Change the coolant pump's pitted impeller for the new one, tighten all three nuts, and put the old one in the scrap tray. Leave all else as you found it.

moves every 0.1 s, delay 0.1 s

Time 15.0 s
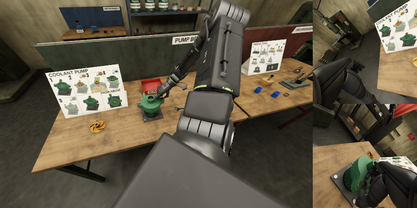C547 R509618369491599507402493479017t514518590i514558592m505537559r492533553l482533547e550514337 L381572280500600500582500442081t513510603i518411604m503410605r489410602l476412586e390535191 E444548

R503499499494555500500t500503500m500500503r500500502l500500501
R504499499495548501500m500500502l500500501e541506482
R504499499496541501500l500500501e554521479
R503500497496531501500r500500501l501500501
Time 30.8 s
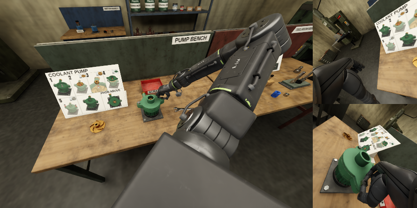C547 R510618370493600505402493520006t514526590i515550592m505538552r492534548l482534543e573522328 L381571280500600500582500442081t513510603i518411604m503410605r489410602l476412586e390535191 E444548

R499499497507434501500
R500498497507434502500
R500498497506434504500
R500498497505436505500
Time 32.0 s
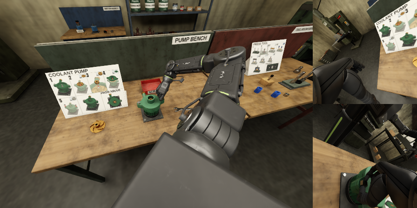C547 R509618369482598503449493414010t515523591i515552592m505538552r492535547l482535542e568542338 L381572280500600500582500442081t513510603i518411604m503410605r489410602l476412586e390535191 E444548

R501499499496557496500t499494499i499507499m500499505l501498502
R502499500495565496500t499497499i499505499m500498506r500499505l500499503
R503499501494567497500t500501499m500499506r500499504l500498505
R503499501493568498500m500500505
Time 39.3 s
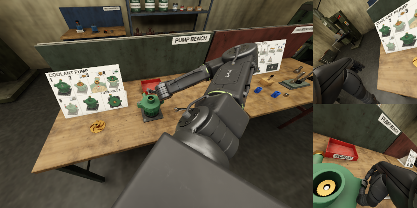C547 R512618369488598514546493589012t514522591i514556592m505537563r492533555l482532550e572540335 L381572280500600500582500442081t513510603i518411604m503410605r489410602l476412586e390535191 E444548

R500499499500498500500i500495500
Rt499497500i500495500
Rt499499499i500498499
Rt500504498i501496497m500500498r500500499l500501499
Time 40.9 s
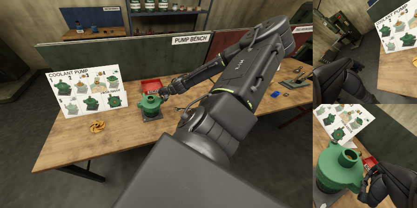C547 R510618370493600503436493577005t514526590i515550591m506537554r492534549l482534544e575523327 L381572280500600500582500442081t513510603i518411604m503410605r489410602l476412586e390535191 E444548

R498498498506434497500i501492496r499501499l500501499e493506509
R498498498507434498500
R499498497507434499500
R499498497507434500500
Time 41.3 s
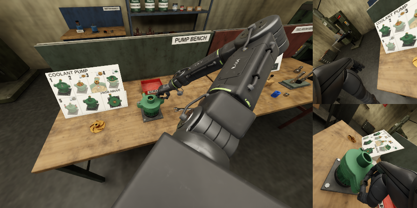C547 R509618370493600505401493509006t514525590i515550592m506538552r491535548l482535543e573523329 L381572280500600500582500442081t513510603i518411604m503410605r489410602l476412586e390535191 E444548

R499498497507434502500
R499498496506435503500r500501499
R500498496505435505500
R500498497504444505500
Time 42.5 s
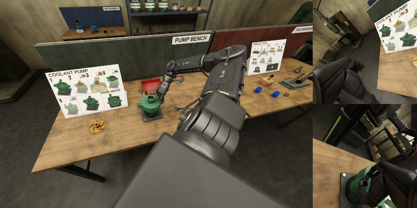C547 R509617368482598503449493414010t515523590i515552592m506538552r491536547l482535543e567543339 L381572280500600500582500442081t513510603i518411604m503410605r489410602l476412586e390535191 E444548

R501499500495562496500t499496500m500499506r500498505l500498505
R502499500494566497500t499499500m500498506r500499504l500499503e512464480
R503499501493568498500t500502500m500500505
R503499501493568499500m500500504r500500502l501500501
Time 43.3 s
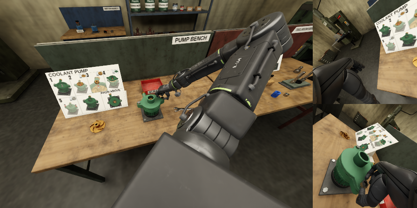C547 R510617370494600504410493544014t514520591i514558592m506537562r492534552l482533547e573522328 L381571280500600500582500442081t513510603i518411604m503410605r489410602l476412586e390535191 E444548

R503500498495567505500r500500502l501499502
R503500497496567506500l500500501
R502500496498567507500r500500501l500500501
R502499496499567507500l500500501
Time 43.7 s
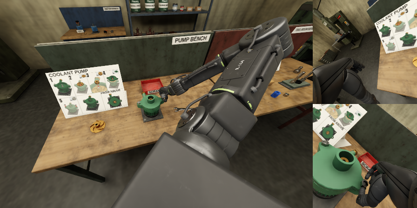C547 R511618370489599504468493594014t514521591i514558592m506536562r492534555l482533549e575524327 L381572280500600500582500442081t513510603i518411604m503410605r489410602l476412586e390535191 E444548

R501499495501567507500
R501499495501557505500
R500499496501536503500
Rt501505500i501494500
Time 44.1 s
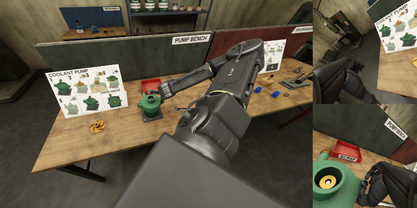C547 R511618369487598512538493592014t514521591i514558592m506536562r492534555l482532550e573537333 L381572280500600500582500442081t513510603i518411604m503410605r489410602l476412586e390535191 E444548

R500499498501504500500
Ri501494500
R501499498500498500500i501494500
R500499499500498500500t499497499i500498499
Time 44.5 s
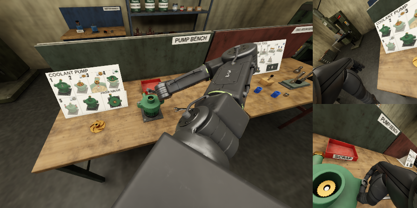C547 R511618369488598514545493589007t515525591i515552592m506536562r492534555l482532550e572540335 L381572280500600500582500442081t513510603i518411604m503410605r489410602l476412586e390535191 E444548

Rt499500499i500497498
R500499498t500504497i501494496m500500498r500500498l501500498
Rt501507497i502492495m500500497
Rr500500498
Rt501507498i502491496m500500497r500500498l501500498
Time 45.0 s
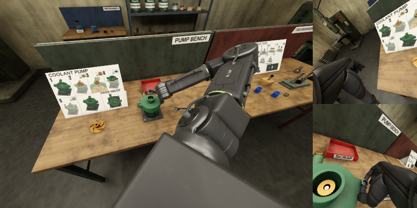C547 R511618369487598514544493590006t515525589i515551591m506536560r492534553l483532548e572540335 L381572280500600500582500442081t513510603i518411604m503410605r489410602l476412586e390535191 E444548

R500498498500497500500i501491496m500500497r500500498
R500498499500480498500r500500498l500500498
R499499500499460495500m500500497r500500498l500500498
R499499500500444493500r500500498
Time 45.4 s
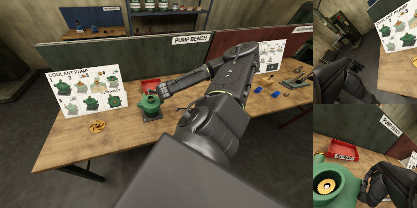C547 R511618369487598513538493592005t515526590i515550591m506536557r492534551l483533547e573538334 L381572280500600500582500442081t513510603i518411604m503410605r489410602l476412586e390535191 E444548

R499498500501437493500
R499498500502434493500m500501498r500500498l500501498
R499498500502434493500
R499498499504434494500
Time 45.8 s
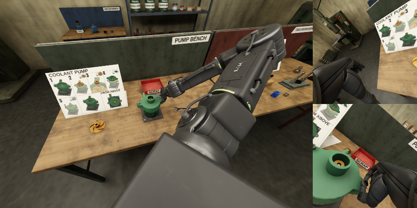C547 R510618370490599505471492595005t514525590i515550591m506537555r492534550l482533545e575526328 L381572280500600500582500442081t513510603i518411604m503410605r489410602l476412586e390535191 E444548

R498498499505434495500
R498498498506434496500m500500499r500501499l500501499
R499498498506434497500e493509511
R499498497507434499500
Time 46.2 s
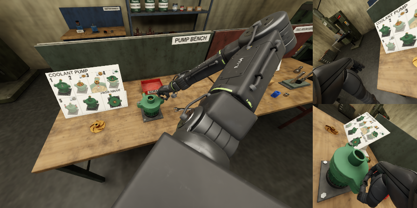C547 R510618370494600504412493547006t515525590i515550592m506537553r492534548l482534543e573521327 L381572280500600500582500442081t513510603i518411604m503410605r489410602l476412586e390535191 E444548

R499498497507434500500
R499498497507434501500r499501499l500501500
R499499497506434502500
R500499496506434504500
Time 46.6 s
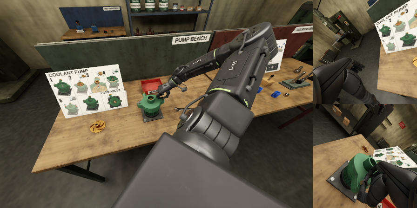C547 R509617369491599507405493471006t515525591i515550592m506537553r492535547l482535543e572528332 L381572280500600500582500442081t513510603i518411604m503410605r489410602l476412586e390535191 E444548

R500499497505437505500
R500499498503454504500
R500499498501474502500t500506497i501494497
Rt500502499i501497499
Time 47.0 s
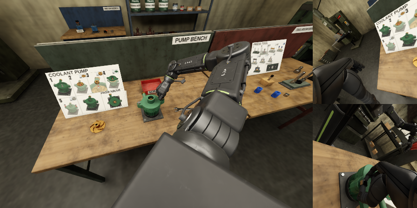C548 R509617368482598503448493415006t515525590i515550592m506537553r491536547l482535543e568541338 L381572280500600500582500442081t513510603i518411604m503410605r489410602l476412586e390535191 E444548

R500499498500498500500t500499500i500501500
R500499498500501500500t500498500
R500499499500505500500t500498500i500501500
R500499499499522498500t500497500i500502500
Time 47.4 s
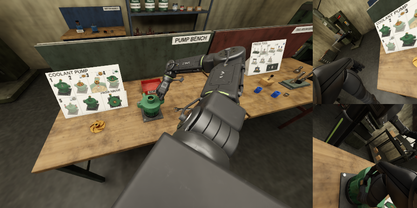C547 R509617368481598501455493411008t515524591i515552592m506537553r491536547l482535543e567543339 L381572280500600500582500442081t513510603i518411604m503410605r489410602l476412586e390535191 E444548

R500499499498542497500t499495500i499506499m500500501r500500501l500500501
R501499499496557496500t499496500i499507499m500499505r500500503l500498502
R502499500494564496500t499499500i499505500m500499507r500499503l501498505
R502498500493567497500m500499506r500498505l500499503
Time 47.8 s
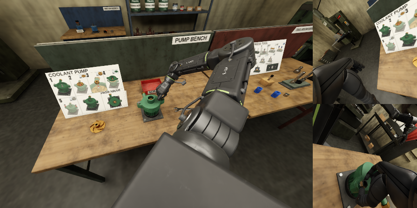C547 R509617369486599505426493434015t514519591i514556591m506537554r491536548l481535544e569535336 L381572280500600500582500442081t513510603i518411604m503410605r489410602l476412586e390535191 E444548

R503499500493568498500m500500505r500500503l501498503
R503499500493568500500t500501500r500500503l501499502
R504500499493568501500r500500502l501499502
R504499499493567503500
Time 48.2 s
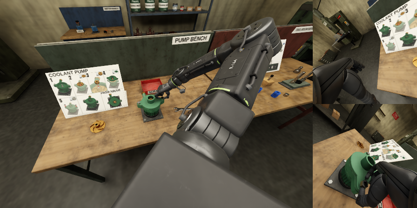C547 R509617370494600505401493515015t514520591i514559592m506536561r491535553l482532548e573522329 L381572280500600500582500442081t513510603i518411604m503410605r489410602l476412586e390535191 E444548

R504499498494567504500r500500502l500500501e508498491
R503499498495567505500m500500501
R503499497496567506500r500500501
R502499496497567507500l500501501
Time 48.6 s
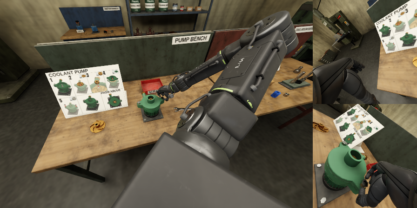C547 R510617370492600503434493575015t514520591i514559592m506536562r491534555l482532549e575521326 L381572280500600500582500442081t513510603i518411604m503410605r489410602l476412586e390535191 E444548

R502500496498567507500
R501500496500567507500
R501500496501565506500
R500499495502547504500
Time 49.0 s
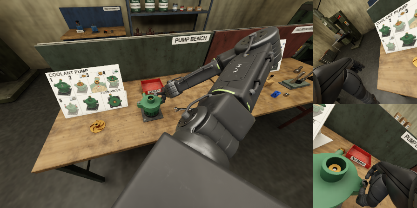C547 R511617370487599508506493600014t514521591i514559592m506536563r491534555l482533550e575531330 L381571280500600500582500442081t513510603i518411604m503410605r489410602l476412586e390535191 E444548

R500499496t500502500i500497500
Rt501505500i501495500
R501499499500501500500i501495500
R500499499t500503500i500495500
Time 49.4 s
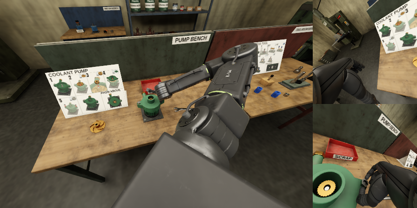C547 R511617369488598514546493589012t514522591i514556592m506536563r491534555l482533550e572540335 L381572280500600500582500442081t513510603i518411604m503410605r489410602l476412586e390535191 E444548

R500499499500498500500t500502500i501495500
Rt499497500i500495500
Rt500499499i501498499
Rt500503498i501496497m500500498r500500499l500500499
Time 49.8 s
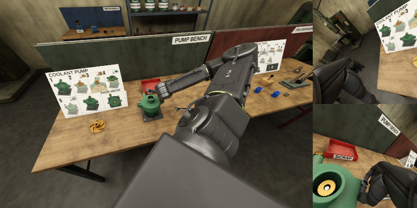C547 R511617369488598514544493589008t514524591i515551593m506536563r491534555l482533550e572540335 L381571280500600500582500442081t513510603i518411604m503410605r489410602l476412586e390535191 E444548

Rt501507497i502493495m500500497r500500497l501500498
Ri501494497
Rt501506498i501492497m500500497l501500498
R500499499500490499500t500506498m500500497r500500498l501500498
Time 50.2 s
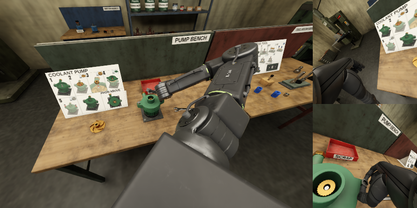C547 R511617369488598514544493589006t515526590i516551591m506536560r491534553l482533548e572540335 L381571280500600500582500442081t513510603i518411604m503410605r489410602l476412586e390535191 E444548

R500499500499470497500t500507498i501491496r500500498
R499498500499451495500m500500497r500500498l500500498
R499498500500439493500t501507497r500500498l500500498
R499498500501435493500m500500497r500500498e504460481
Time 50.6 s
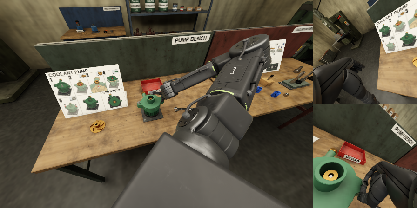C547 R510617370488599507500493600005t514526590i515550591m506537556r492534550l482533546e575530330 L381571280500600500582500442081t513510603i518411604m503410605r489410602l476412586e390535191 E444548

R499498499502433493500
R499498499503433493500r500501498l500501498
R499498499505434494500m500501499
R499498498506434496500
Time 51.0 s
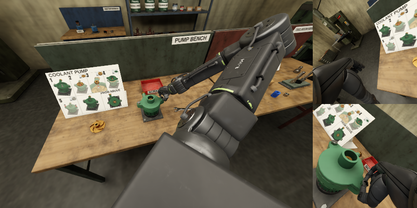C547 R510617370492600503436493577005t514525590i515550591m506536554r492534548l482534544e574522327 L381571280500600500582500442081t513510603i518411604m503410605r489410602l476412586e390535191 E444548

R499498498506434497500
R499498497507434498500
R499498497507434499500t501508497m500501499r500501499l500501499
R499498497507434501500e493529518
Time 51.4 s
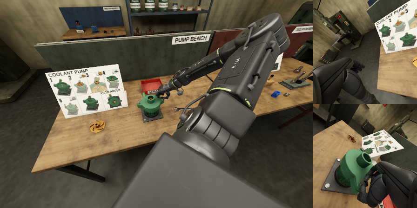C547 R510617369493600506400493500006t514525590i515550592m506538553r492535548l482534543e572524330 L381572280500600500582500442081t513510603i518411604m503410605r489410602l476412586e390535191 E444548

R499499497507434502500
R499499497506435503500
R500499497506435504500
R500499497504444504500
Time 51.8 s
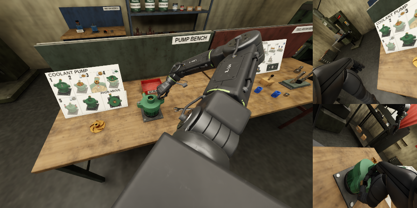C547 R509617369485599505430493429006t515525590i515550592m506538552r492536547l482535542e569536336 L381571280500600500582500442081t513510603i518411604m503410605r489410602l476412586e390535191 E444548

R500499498502464503500
R500499498501483501500t500505498i501495498
Rt500501500i500499500
R500499498500500500500t500499500i500501500
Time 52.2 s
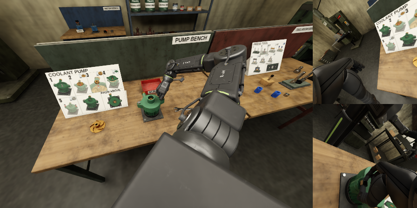C547 R510617368482598502455493411007t515525590i515550592m506538552r492536547l482535542e567543339 L381571280500600500582500442081t513510603i518411604m503410605r489410602l476412586e390535191 E444548

R500499498500502500500t500498500i500501500
R499499499499512499500t500497499i500502499
R499499499498531498500i500502499
R500499500497550496500t499495500i499507500m500499503r500499502l500499501
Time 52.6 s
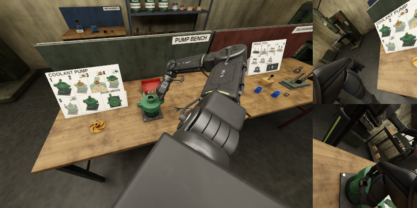C547 R509617368482598502449493414010t515522590i515552592m506538552r492536547l482535542e567542339 L381571280500600500582500442081t513510603i518411604m503410605r489410602l476412586e390535191 E444548

R501499500495562496500t499497500i499506500m500498506r500498505l500498504
R503499500494566496500t500499500m500498506r500500504l500499503
R503499500493568498500t500501500m500499506r500499503l500500504
R503499500493568499500m500500504r500500502l501500503
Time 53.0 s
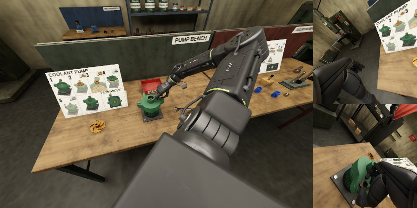C547 R509617369490599506406493467015t514519590i514558592m506536558r492535551l482534546e570530334 L381571280500600500582500442081t513510603i518411604m503410605r489410602l476412586e390535191 E444548

R504499500493568501500m500501503l501499503
R504499499493567502500r500500502l501499502
R504499499494567503500
R504499498494567504500r500500502l500500501e508502494
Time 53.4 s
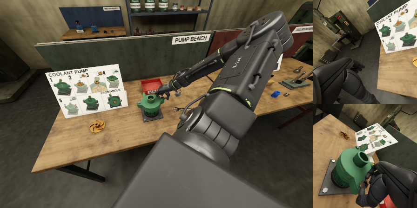C547 R510617370493600503410492543015t514520590i514559592m506537562r492534553l482533549e573521328 L381571280500600500582500442081t513510603i518411604m503410605r489410602l476412586e390535191 E444548

R504500497495567505500l500500501e507510500
R503500496496567507500e504519506
R502500496498567507500r500500501e501529513
R502499496499568507500e494538520
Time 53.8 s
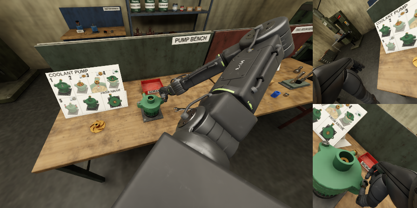C547 R511617370489599504468493594015t514520590i514559592m506537562r492534555l482533550e576524327 L381572280500600500582500442081t513510603i518411604m503410605r489410602l476412586e390535191 E444548

R501499495501567507500
R501499495502557506500
R500499496502536503500
R500499497501516501500t501505500i501495500
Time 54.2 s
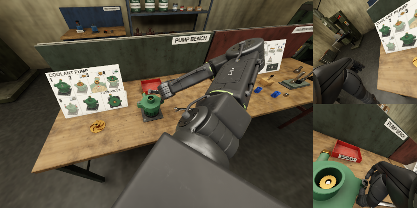C547 R511617369487598514542493590015t514520590i514559592m506537562r492534555l482533550e573539334 L381572280500600500582500442081t513510603i518411604m503410605r489410602l476412586e390535191 E444548

R501499498
R501499498500499500500i501495500
Rt500502500i500495500
R500499499500498500500i500495500
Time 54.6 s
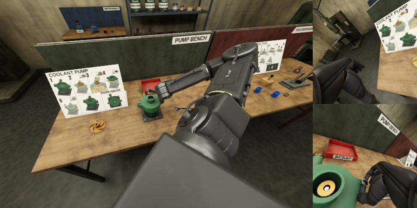C547 R511617369487598514545493589008t515525590i515553592m506537562r492534555l482533550e572540335 L381572280500600500582500442081t513510603i518411604m503410605r489410602l476412586e390535191 E444548

R500499499t500502500i499500500
Rt500500499i501498498
Rt500503498i501495497m500500498r500500498l500500498
Rt501506497i502491496m500500497
Rr500500497l501500498
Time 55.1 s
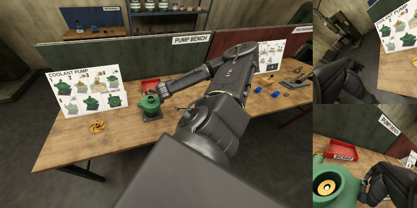C547 R511617369487598514544493590007t515525590i515552591m506537561r492534554l482533549e572539335 L381572280500600500582500442081t513510603i518411604m503410605r489410602l476412586e390535191 E444548

R500499498500498499500t500507497i501491496m500500497l501500498
R500498499500481498500r500500498
R499498500499460495500m500500497r500500498l500500498
R499498500500443494500t501507498r500500498l500500498
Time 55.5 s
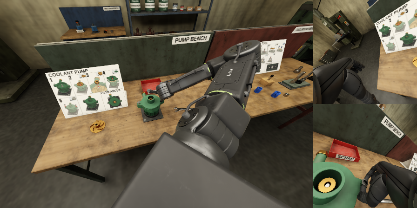C547 R511617369487599511527493596005t514526589i515550591m506537557r492534552l483533547e574535333 L381572280500600500582500442081t513510603i518411604m503410605r489410602l476412586e390535191 E444548

R499498500500436493500
R499498500502434493500m500500498r500500498l500500498
R499498500503434493500
R499498499504434494500
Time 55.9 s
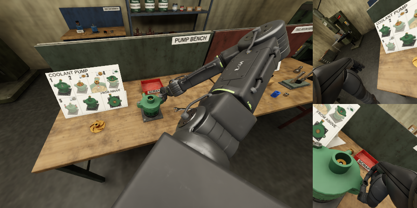C547 R510617370490599504462492592006t514526590i515550591m506537555r492534550l482533545e575525328 L381571280500600500582500442081t513510603i518411604m503410605r489410602l476412586e390535191 E444548

R499498499505434495500m500501498r499501498l500501499
R498498498506433496500
R498498498507434497500
R498498497507434498500e493518515
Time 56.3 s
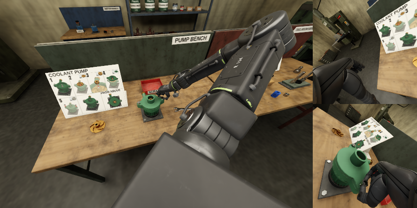C547 R510617370494600504408493538006t515525590i515550591m506538553r491535548l482534543e573521327 L381572280500600500582500442081t513510603i518411604m503410605r489410602l476412586e390535191 E444548

R499499497507434500500
R499499496507434501500
R499499496507434502500
R500499496506434504500
